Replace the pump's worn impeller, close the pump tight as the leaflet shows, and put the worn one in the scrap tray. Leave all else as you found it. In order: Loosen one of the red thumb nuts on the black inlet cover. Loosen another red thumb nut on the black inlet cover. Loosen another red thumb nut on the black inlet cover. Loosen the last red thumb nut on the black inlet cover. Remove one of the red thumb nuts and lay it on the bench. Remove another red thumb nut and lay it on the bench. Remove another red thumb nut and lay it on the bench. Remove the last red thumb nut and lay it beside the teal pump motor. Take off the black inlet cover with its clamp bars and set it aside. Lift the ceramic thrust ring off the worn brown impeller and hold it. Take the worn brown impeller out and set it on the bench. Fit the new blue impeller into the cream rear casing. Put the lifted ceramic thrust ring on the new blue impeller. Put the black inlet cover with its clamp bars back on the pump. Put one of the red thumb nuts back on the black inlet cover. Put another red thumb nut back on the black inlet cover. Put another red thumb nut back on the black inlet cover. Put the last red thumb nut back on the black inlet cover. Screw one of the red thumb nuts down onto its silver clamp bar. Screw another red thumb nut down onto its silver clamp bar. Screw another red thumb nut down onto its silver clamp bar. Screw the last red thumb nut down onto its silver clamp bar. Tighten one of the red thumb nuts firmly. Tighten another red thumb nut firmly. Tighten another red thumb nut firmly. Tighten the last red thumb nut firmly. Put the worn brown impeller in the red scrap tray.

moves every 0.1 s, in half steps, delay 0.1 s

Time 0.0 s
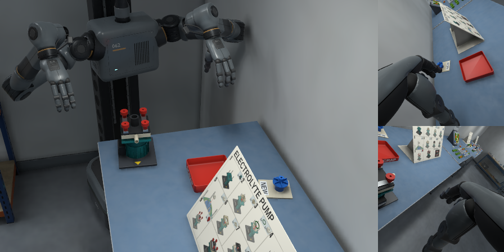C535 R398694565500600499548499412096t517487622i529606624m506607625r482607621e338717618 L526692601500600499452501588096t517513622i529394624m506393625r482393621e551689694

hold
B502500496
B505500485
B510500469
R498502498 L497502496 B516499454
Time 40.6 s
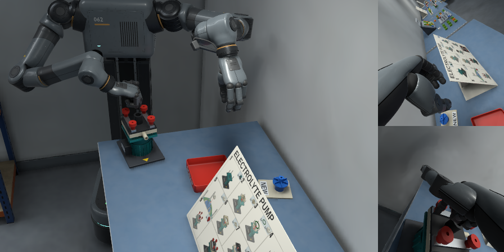C535 R452723591519598506598481508000t597573564i525559623m506540565r487537560e345709621 L530673525500600500466500594034t516478624i526428625m506428625r487459567e549657630

R534502487 L506502501
R535500503
R533500517
R524498527
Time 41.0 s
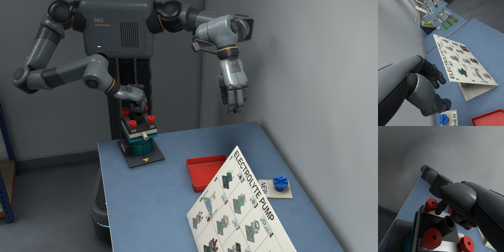C535 R458723587519598507598481507000t597573564i525559623m506540565r487537560e350708618 L531674525500600500466500594034t516478624i526428625m506428625r487459567e549658630

R513498532
R500500538
R487500534 L496496503
R477500526
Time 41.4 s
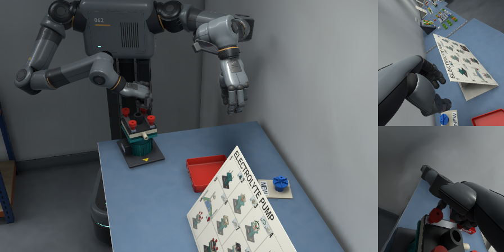C535 R461723592519598506598481507000t597573564i525566625m506540565r487537560e350709618 L532674525500600500466500594034t516478624i526428625m506428625r487459567e549658630

R470500513
R469500498
R472500486
R480500475
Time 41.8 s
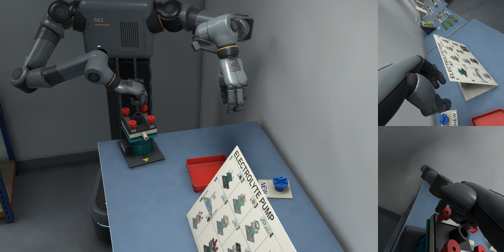C535 R454723596519598506598481508000t597573564i525565625m506540565r487537560e344710622 L531674525500600500466500594034t516478624i526428625m506428625r487459567e549658630

R489500465
R500500458
R513502462
R526502472
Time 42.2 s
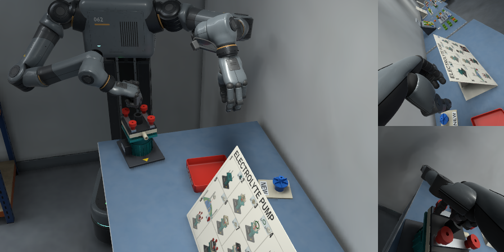C535 R452723591519598506598481508000t597573564i525559623m506540565r487537560e344708621 L530673525500600500466500594034t516478624i526428625m506428625r487459567e549658630

R536502487 L506502501
R537500503
R533500517
R524498527
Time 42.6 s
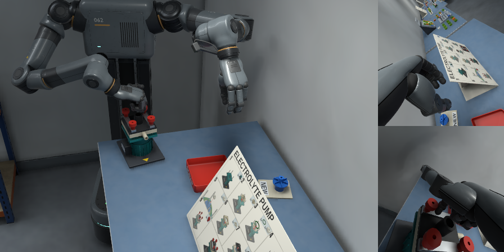C535 R458723587519598506598481507000t597573564i525559624m506540565r487537560e349708617 L531674524500600500466500594034t516478624i526428625m506428625r487459567e549658630

R513498534
R500500538
R487500536 L496496503
R477500526
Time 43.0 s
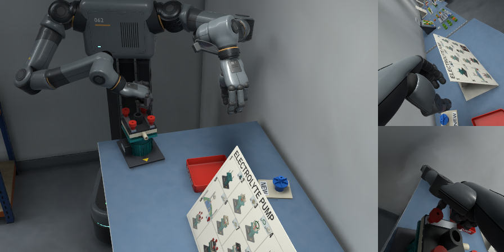C535 R460723593519598506598481507000t597573564i525566625m506540565r487537560e349709619 L532674525500600500466500594034t516478624i526428625m506428625r487459567e549658630

R470500513
R469500498
R472500486
R480498475
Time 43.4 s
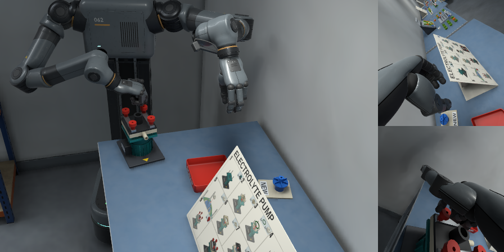C535 R455723596519598506598481508000t597573564i525565625m506540565r487537560e345709622 L531674525500600500466500594034t516478624i526428625m506428625r487459567e549658630

R489500467 L500500500
R500500460
R515502461
R528502468
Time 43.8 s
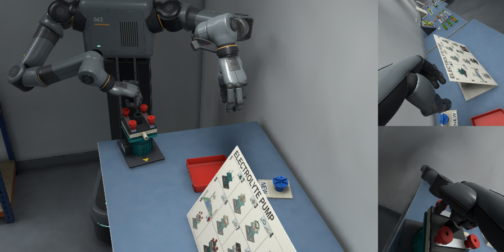C535 R452722590519598506598481508000t597573564i525559623m506540565r487537560e345708620 L531673525500600500466500594034t516478624i526428625m506428625r487459567e549658629

R535502477 L504502501
R525502490
R508498497
hold
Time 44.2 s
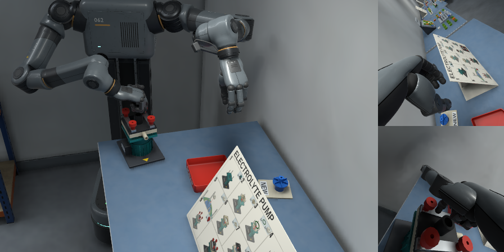C535 R457723585518598507598481508000t597573564i525563624m506540565r487537560e349707617 L532674525500600500466500594034t516478624i526428625m506428625r487459567e549658630

L496498499
R500500500 L500500498
R512498510
R522498523
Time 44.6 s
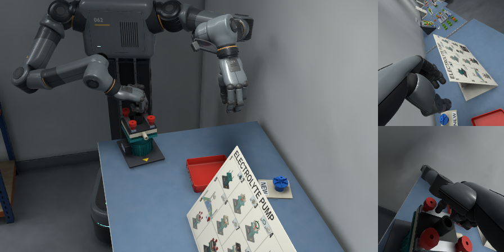C535 R457723585519598506598481507000t597573564i525563624m506540565r487537560e349707617 L531674525500600500466500594034t516478624i526428625m506428625r487459567e549658630

R519498532
R509498533
R499498536
R487500534
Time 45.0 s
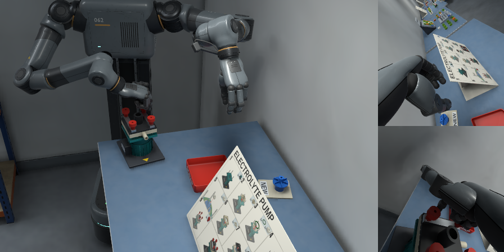C535 R461722590519598506598481507000t597573564i525565625m506540565r487537560e351708617 L531674524500600500466500594034t516478624i526428625m506428625r487459567e549658630

R475500526
R470500513
R469500498
R470500486
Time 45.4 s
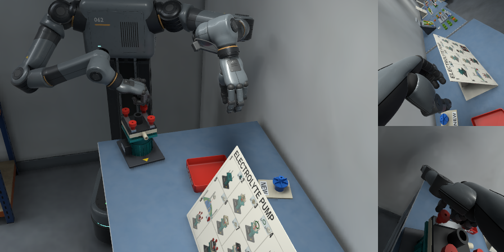C535 R457722596519598506598481507000t597573564i525565625m506540565r487537560e346709620 L531673525500600500466500594034t516478624i526428625m506428625r487459567e549658630

R478500475
R487500466
R500500458
R515502463
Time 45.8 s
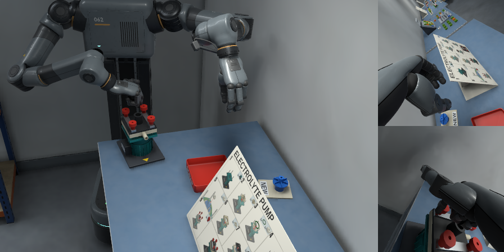C535 R452722593519598506598481508000t597573564i525560624m506540565r487537560e343708621 L531673525500600500466500594034t516478624i526428625m506428625r487459567e549658630

R526502474
R534502487 L504500501
R535500503 L503498504
R531500516
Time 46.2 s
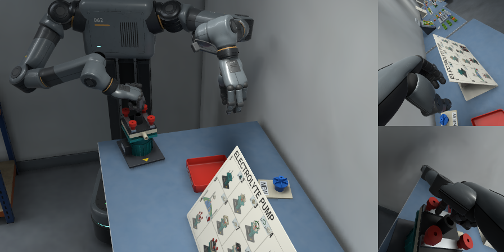C535 R457722586519598507598481507000t597573564i525559623m506540565r487537560e349707617 L531674524500600500466500594034t516478624i526428625m506428625r487459567e549658630

R524500527
R513500532
R502500538
R487498534 L496498503
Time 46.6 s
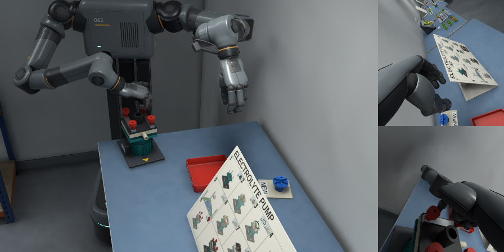C535 R461722590519598506598481507000t597573564i525565625m506540565r487537560e350708617 L532674524500600500466500594034t516478624i526428625m506428625r487459567e549658630

R475498526
R470500513
R469502498
R470500486
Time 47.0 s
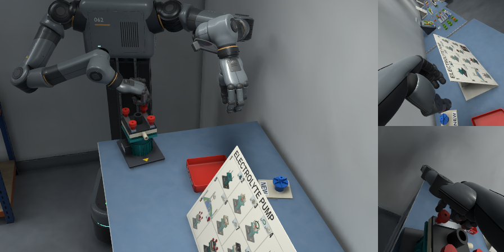C535 R457722596519598506598481507000t597573564i525565625m506540565r487537560e346709620 L531674525500600500466500594034t516478624i526428625m506428625r487459567e549658630

R472500474
R479500465
R496502456
R514502459
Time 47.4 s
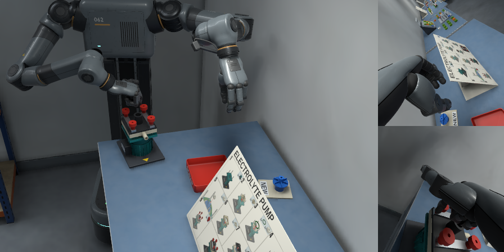C535 R451722592519598506598481508000t597573564i525562624m506540565r487537560e342707621 L531673525500600500466500594034t516478624i526428625m506428625r487459567e549658630

R530502471
R536502485
R524500497 L501496504
L500498502
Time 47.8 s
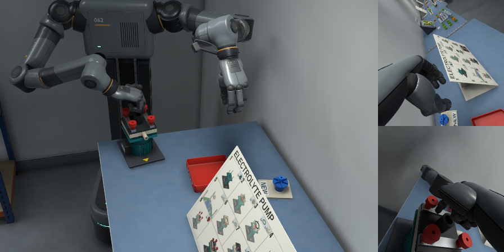C535 R456723585518598507598481507000t597573564i525563624m506540565r487537560e348706617 L531674525500600500466500594034t516478624i526428625m506428625r487459567e549658629

L498500500
R498500498 L498500498
R502500500
R512498512
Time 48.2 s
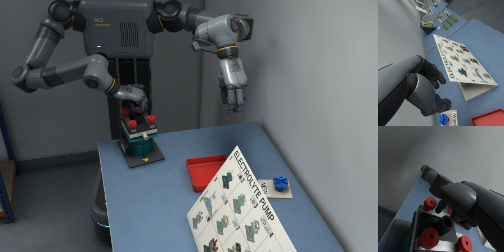C535 R457723585519598506598481507000t597573564i525563624m506540565r487537560e349706617 L531674525500600500466500594034t516478624i526428625m506428625r487459567e549658630

R522498523
R519498530
R511498535
R499500536
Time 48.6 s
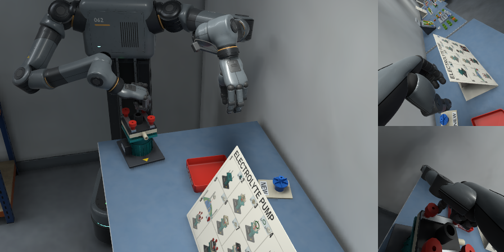C535 R460722588519598506598481507000t597573564i525563625m506540565r487537560e350707616 L531674524500600500466500594034t516478624i526428625m506428625r487459567e549658629

R487500534
R475500526
R470500513
R469500498
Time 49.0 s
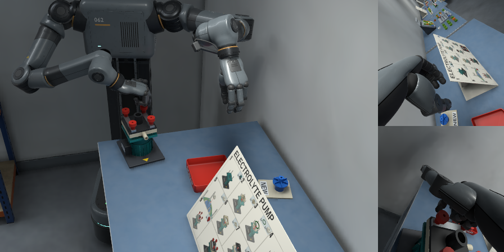C535 R459722595519598506598481507000t597573564i525565625m506540565r487537560e347708619 L531674525500600500466500594034t516478624i526428625m506428625r487459567e549658629

R470500486
R470500474
R477500465
R493500454
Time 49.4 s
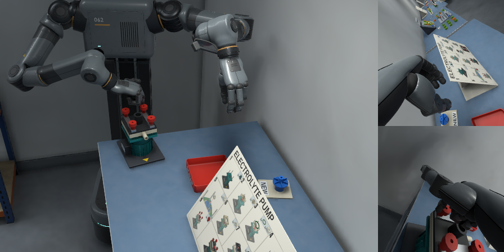C535 R452722595519598507598481508000t597573564i525565625m506540565r487537560e343708621 L531673525500600500466500594034t516478624i526428625m506428625r487459567e549658630

R514502458
R530504471
R536504485
R523500495 L501498504
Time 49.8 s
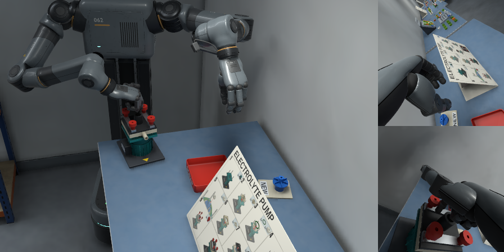C535 R454723586519598507598481507000t597573564i525563624m506540565r487537560e346706618 L531674524500600500466500594034t516478624i526428625m506428625r487459567e549658629

hold
R498500500
hold
R500496500
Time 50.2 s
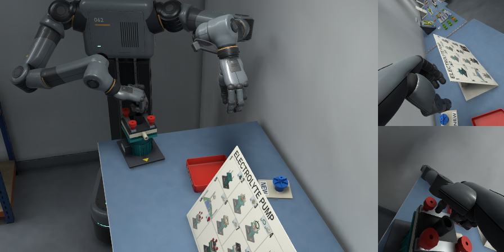C535 R457723585519598506598481507000t597573564i525563624m506540565r487537560e349706616 L531674525500600500466500594034t516478624i526428625m506428625r487459567e549658630

R500478500 L500500500
R497458492
R488456461
R477466427
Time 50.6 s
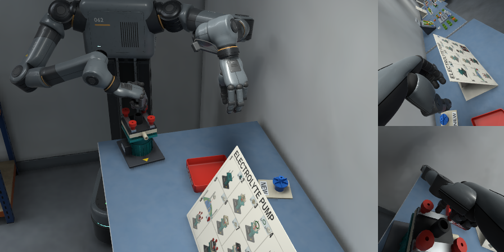C535 R457718584519598506598481507000t597573564i525563624m506540565r487537560e349704615 L531674525500600500466500594034t516478624i526428625m506428625r487459567e549658629

R472484405
R471502401
R476522423
R485536450
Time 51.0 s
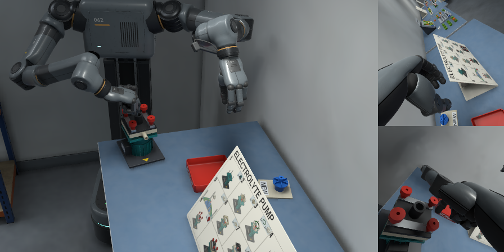C535 R451714566519598507598481507000t597573564i525563624m506540565r487537560e351699610 L531674525500600500466500594034t516478624i526428625m506428625r487459567e549658630

R493538477
R497532494
R500520500
R500506500
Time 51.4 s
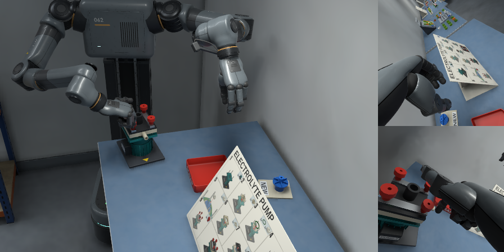C535 R449722559519598507598481507000t597573564i525563624m506540565r487537560e353700610 L531674525500600500466500594034t516478624i526428625m506428625r487459567e549658630

hold
hold
R512500514
R522502527
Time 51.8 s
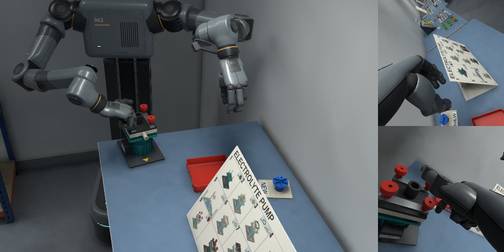C535 R449723559519598506598481507000t597573564i525563624m506540565r487537560e353700610 L531674525500600500466500594034t516478624i526428625m506428625r487459567e549658630

R519502534
R511502535
R497500535
R487498532
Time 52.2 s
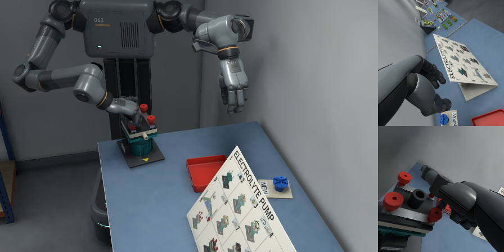C535 R453723566519598506598481507000t597573564i525565625m506540565r487537560e353702611 L532674524500600500466500594034t516478624i526428625m506428625r487459567e549658629

R475500524
R470500513
R469500498
R472500486
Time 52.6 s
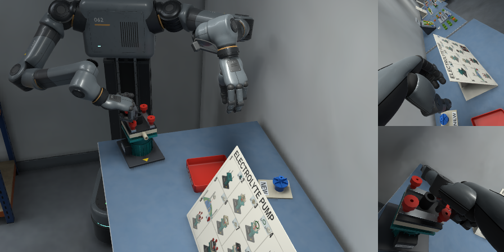C535 R448723570519598506598481507000t597573564i525566625m506540565r487537560e348703615 L531674525500600500466500594034t516478624i526428625m506428625r487459567e549658630

R478500473
R487500466
R500500458
R515502463
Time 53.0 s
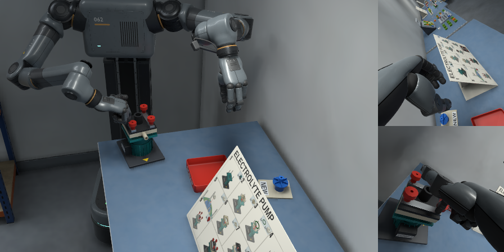C535 R444722566519598506598481508000t597573564i525560624m506540565r487537560e346702615 L531673525500600500466500594034t516478624i526428625m506428625r487459567e549658630

R526502474 L506502497
R534502487
R537500505 L503498504
R533498515
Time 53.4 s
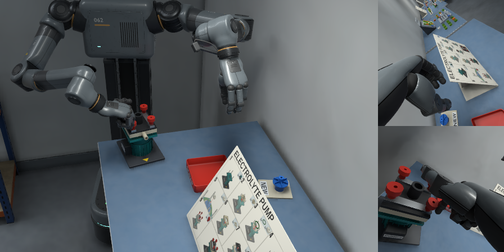C535 R449723561519598507598481507000t597573564i525561624m506540565r487537560e352701611 L531674524500600500466500594034t516478624i526428625m506428625r487459567e549658629

R522498527
R511500535
R497500537 L496498503
R487498532
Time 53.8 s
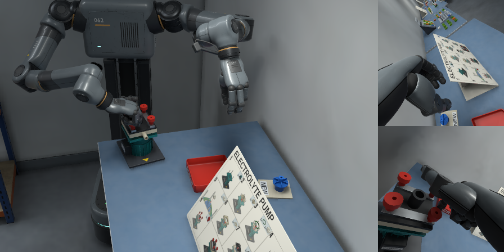C535 R453723566519598506598481507000t597573564i525565625m506540565r487537560e353702611 L532674525500600500466500594034t516478624i526428625m506428625r487459567e549658630

R477498524
R470500513
R469500498
R472500486
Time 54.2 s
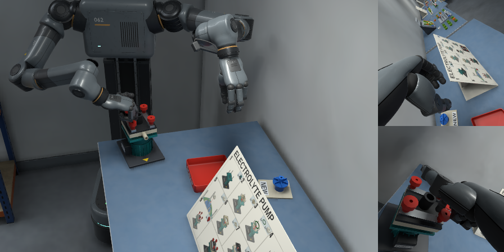C535 R447723570519598506598481508000t597573564i525567625m506540565r487537560e347703615 L531674525500600500466500594034t516478624i526428625m506428625r487459567e549658630

R478500475
R485500466
R498500456
R514504459
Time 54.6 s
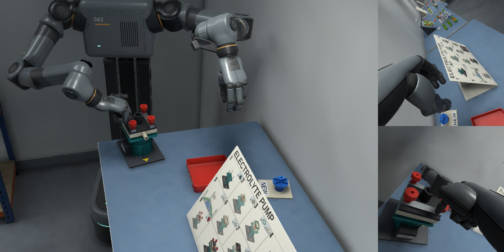C535 R443722566519598506598481508000t597573564i525561624m506540565r487537560e346702615 L531673526500600500466500594034t516478624i526428625m506428625r487459567e549658630

R526504472
R535500489 L507500503
R537498505
R533498515
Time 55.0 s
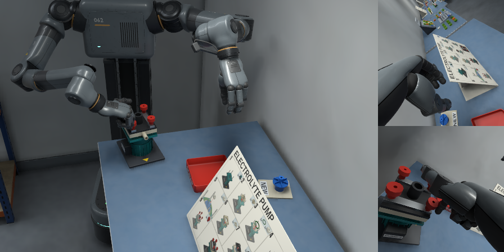C535 R449723561519598507598481507000t597573564i525560624m506540565r487537560e351701611 L531674525500600500466500594034t516478624i526428625m506428625r487459567e549658629

R524498525
R513500534
R500500538 L498498502
R487498534 L496496503
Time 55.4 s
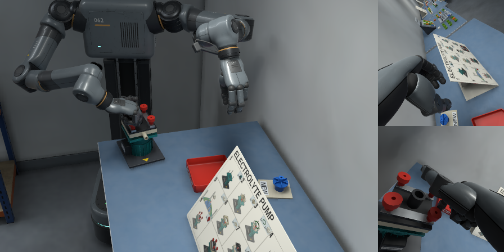C535 R453723565519598506598481507000t597573564i525565625m506540565r487537560e353702611 L532674525500600500466500594034t516478624i526428625m506428625r487459567e549658630

R475500526
R470500513
R469500498
R472500486
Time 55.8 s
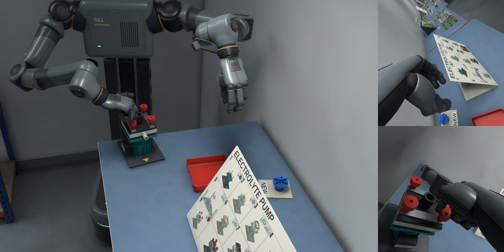C535 R448723570519598506598481507000t597573564i525565625m506540565r487537560e348703615 L531673525500600500466500594034t516478624i526428625m506428625r487459567e549658630

R478500475
R487500466
R500500458
R515502461
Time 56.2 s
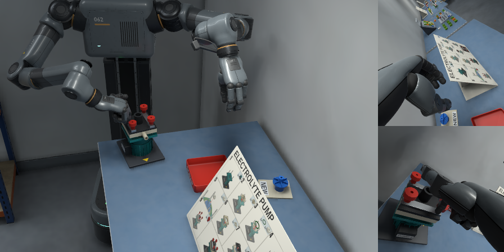C535 R443722566519598506598481508000t597573564i525560624m506540565r487537560e347703615 L531673525500600500466500594034t516478624i526428625m506428625r487459567e549658630

R528504468
R533502477 L504500501
R523500491 L503498504
R508498497
